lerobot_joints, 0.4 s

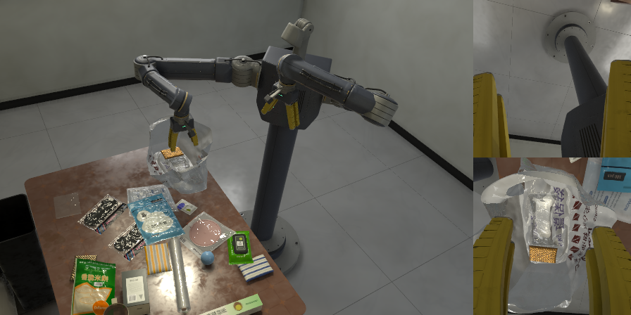R joints 79 77 -75 131 -124 115 -24, 390 -397 270, -3 5 -100, 64 -77 -6, 83. L joints 115 16 -76 117 -99 119 -141, 366 -3 503, 0 0 -100, -45 -89 0, 110. Camera 1722 84 1456, -74 -13 -66, -25 96 9
{"right_j1.pos": 78.8, "right_j2.pos": 77.3, "right_j3.pos": -74.8, "right_j4.pos": 131.1, "right_j5.pos": -124.0, "right_j6.pos": 115.1, "right_j7.pos": -24.0, "right_grip.pos": 75, "left_j1.pos": 114.9, "left_j2.pos": 16.2, "left_j3.pos": -75.9, "left_j4.pos": 117.0, "left_j5.pos": -99.3, "left_j6.pos": 119.1, "left_j7.pos": -141.2, "left_grip.pos": 100}

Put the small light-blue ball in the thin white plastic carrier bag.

{"right_j1.pos": 82.6, "right_j2.pos": 62.9, "right_j3.pos": -78.8, "right_j4.pos": 122.0, "right_j5.pos": -129.1, "right_j6.pos": 116.9, "right_j7.pos": -20.3, "right_grip.pos": 75, "left_j1.pos": 114.9, "left_j2.pos": 16.3, "left_j3.pos": -75.8, "left_j4.pos": 117.1, "left_j5.pos": -99.2, "left_j6.pos": 119.0, "left_j7.pos": -141.2, "left_grip.pos": 100}
